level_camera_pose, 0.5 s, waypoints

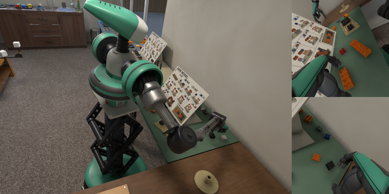R 530 785 720, 0 100 0, 80 0 60, 54, tips 15 13 124, 24 81 125, 6 82 125, -10 40 66, -22 39 59. L 148 841 1127, -1 100 1, -72 -1 70, 84, tips 15 3 124, 23 -96 125, 7 -97 125, -10 -40 66, -21 -39 59. Base. Camera 884, 7 60 79, 99 -11 0
R633696430500600500580500560054t500500500i500500500m500500500r500500500l500500500 L537710532499600501428499570084t500500500i500500500m500500500r500500500l500500500 B500500500

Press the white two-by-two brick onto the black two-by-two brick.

R659703438500600500599499510054t500499500r500500501 Lt500499500
